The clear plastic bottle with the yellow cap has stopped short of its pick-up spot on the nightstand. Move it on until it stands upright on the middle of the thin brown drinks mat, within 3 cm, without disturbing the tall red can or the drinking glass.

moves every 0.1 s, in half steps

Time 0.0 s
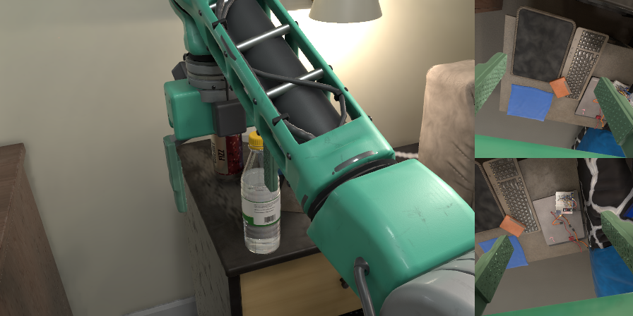C529 R591563365500600500595500530104e649536300 L492578367500600500595500530104e531550288

hold
L504496512506500502500
L512490532514500504500
L521484555523502508500e512516503
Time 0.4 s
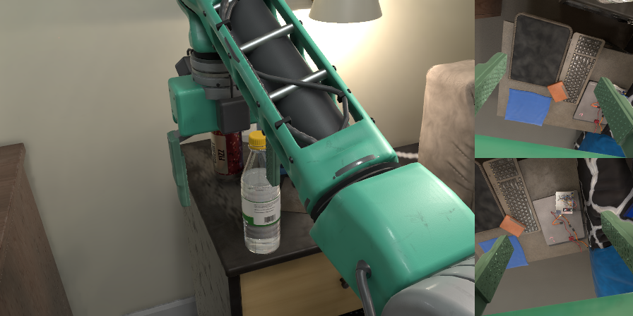C529 R591564365500600500595500530104e649536300 L493577369499600503595500530104e531552289

L528478571531502511500
L532478579536502511500
L533478581538500511500
L535480585538500511500
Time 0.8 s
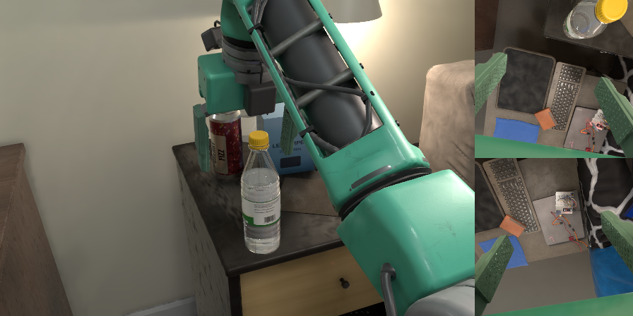C529 R591563365500600500595500530104e649536300 L499573385491596527596500530104e534555289

L535482585538502511500
L535488578537502510500
L530492567532502509500
L520498546522500507500
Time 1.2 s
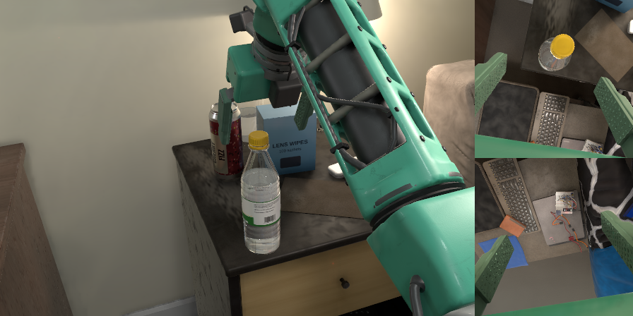C529 R591564365500600500595500530104e649536300 L505571399486587547596500529104e538558288

L509500523512500503500
hold
L500500500
hold
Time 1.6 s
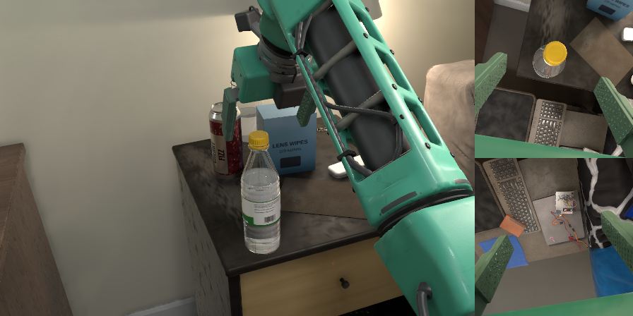C529 R591564365500600500595500530104e649536300 L506571400486586550596500529104e539559288

L499502504500500500460
L494510513499500502460
L491522525499500502460
L487532537
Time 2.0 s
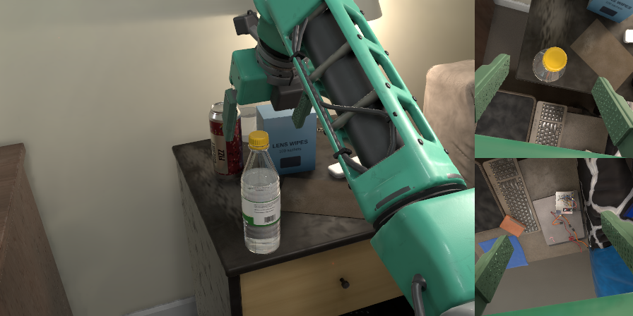C529 R591563365500600500595500530104e649536300 L505573403485586549596500529093e539558289

L487540542500500500460
L487542542501500498460
L489542538500500500460
L490532529502500501460
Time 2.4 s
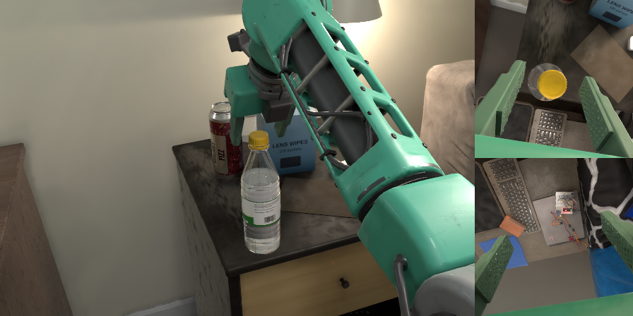C529 R591563365500600500595500530104e649536300 L502581411485586549596500529057e537556293

L494524520502500501460
L496512509503500499468
L499506502500500500500
L500502500
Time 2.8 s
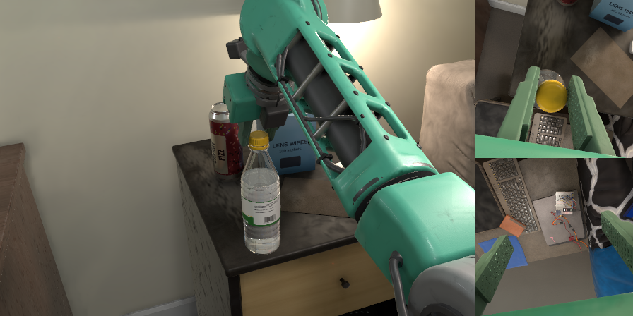C529 R591563365500600500595500530104e649536300 L502583413485586550596500529031e537555294

hold
hold
hold
hold
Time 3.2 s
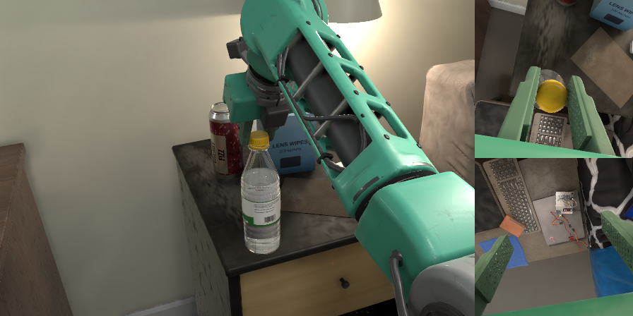C529 R591563365500600500595500530104e649536300 L502583413485586549596500529030e537555294

L500498500
L500492500
L500482500
L500472500
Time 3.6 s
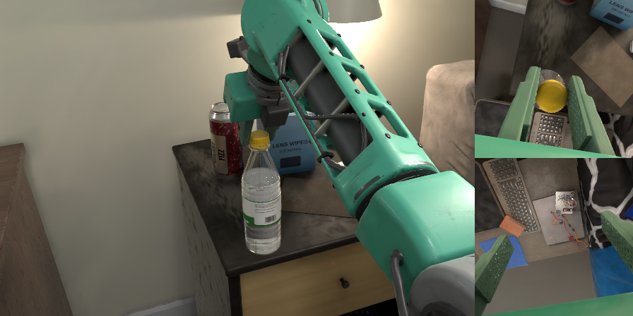C529 R591564365500600500595500530104e649536300 L502582413485586549596500529030e537555295

L499464502
hold
L500486500
hold
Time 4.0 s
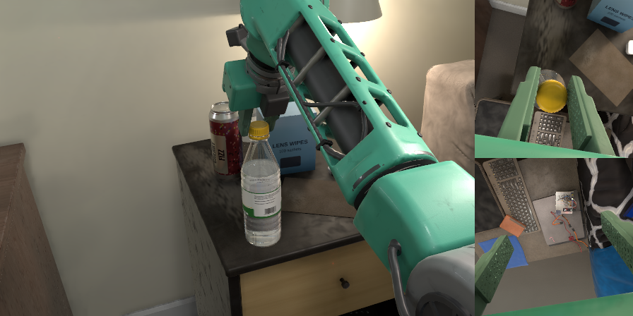C529 R591564365500600500595500530104e649536300 L502579413485586549596500529030e537554295

L499494502
hold
hold
hold
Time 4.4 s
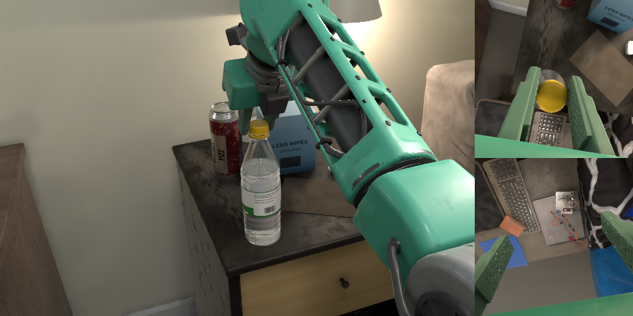C529 R591563365500600500595500530104e649536300 L502579413485586549596500529030e537554296

L512496510500502500500
L526496522500506500500
L546496540500510500500
L556498549500512500500
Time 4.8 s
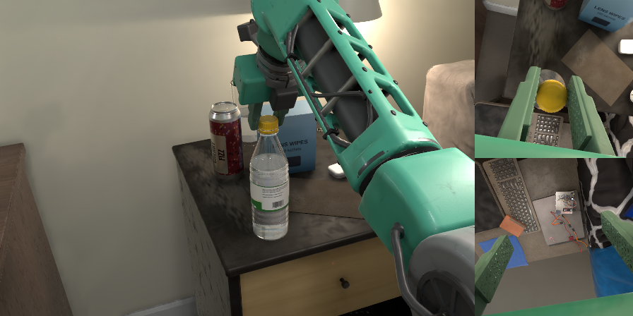C529 R591564365500600500595500530104e649536300 L507578417487586550597500525030e538552298

L570500561501514498500
L580498567501516498500
L589498573500516500500
L589496575500516500500
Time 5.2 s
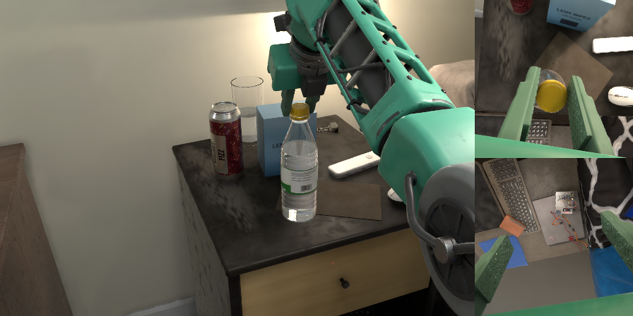C529 R591564365500600500595500530104e649536300 L522579430492586551599500515030e541546306

L584498572502516501500
L577498565503516499500
L565504555
L549510542500506500500
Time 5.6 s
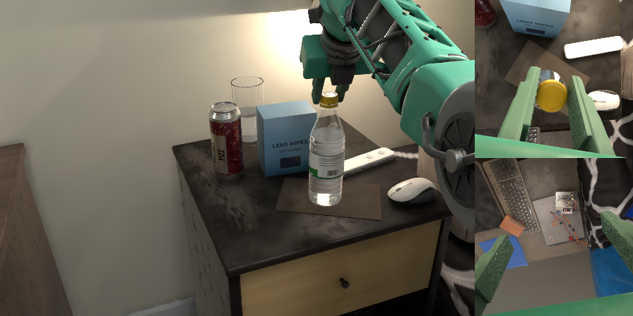C529 R591564365500600500595500530104e649536300 L536580442497586552600500507030e545537314

L528514526
L512518510
L502512501
L500506500
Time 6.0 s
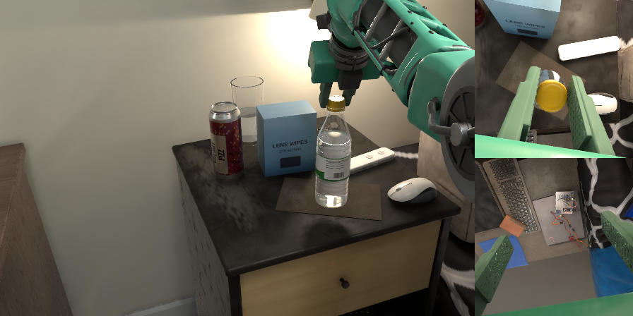C529 R591564365500600500595500530104e649536300 L539583444497586551600500506030e547534317

hold
hold
hold
hold
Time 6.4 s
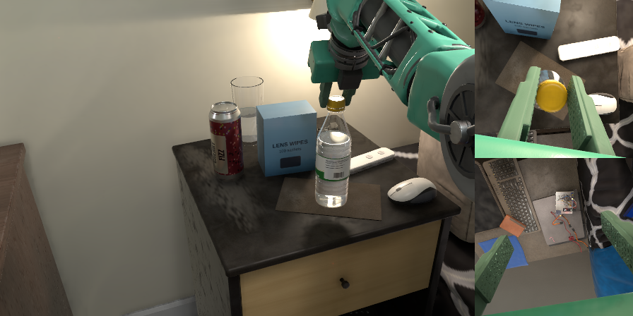C529 R591564365500600500595500530104e649536300 L539583444497586551600500506030e547533317

L499502502500500500540
L499502502500500500540
L500502500500500500540
L500504500500500500540
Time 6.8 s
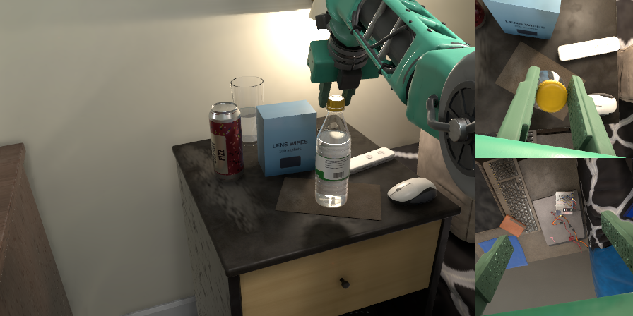C529 R591563365500600500595500530104e649536300 L539583444497586551600500506031e547533317

L500504500500500500540
L500502500500500500540
L500500500500500500540
L499498497500500500540
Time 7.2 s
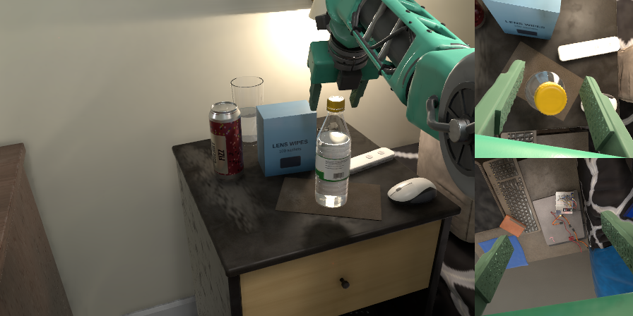C529 R591563365500600500595500530104e649536300 L539583444497586551600500506063e547533317

L501490491500500500540
L501474484
L502456475
L503438466
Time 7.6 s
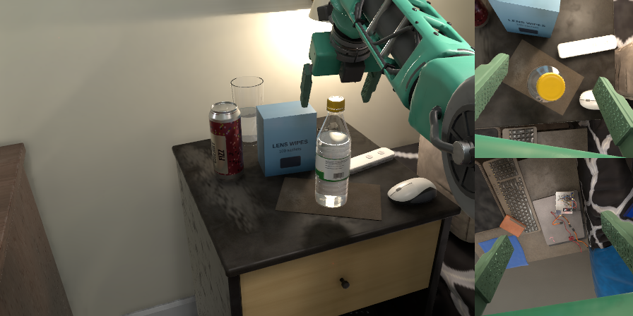C529 R591564365500600500595500530104e649536300 L539577441497586552600500506103e547536315

L502424461
L503416456
L502424461
L503440471
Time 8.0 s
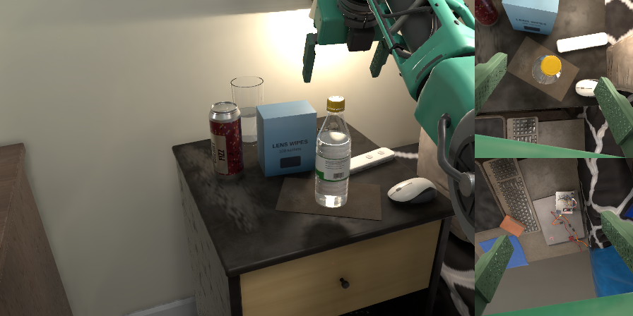C529 R591563365500600500595500530104e649536300 L539563433497585552600500506103e547540311

L502464482
hold
hold
hold
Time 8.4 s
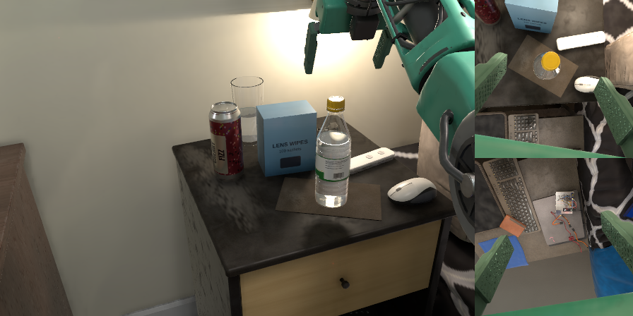C529 R591564365500600500595500530104e649536300 L540560432497586552600500506103e547540311

hold
hold
hold
hold
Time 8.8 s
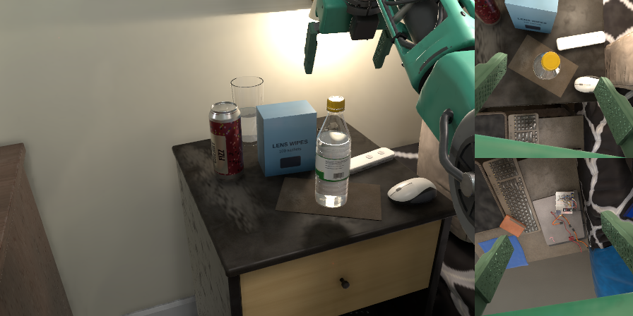C529 R591564365500600500595500530104e649536300 L540560432497586551600500506103e547540311

hold
hold
hold
hold
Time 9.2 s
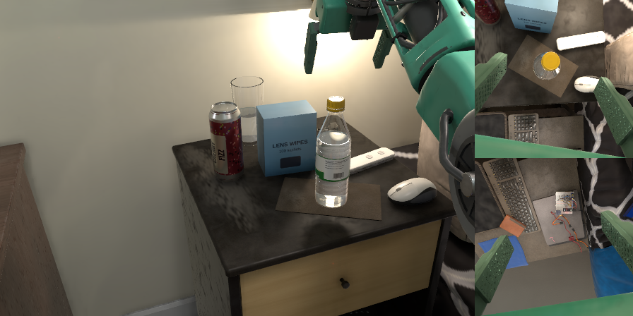C529 R591563365500600500595500530104e649536300 L540560432497586551600500506103e547540311

done
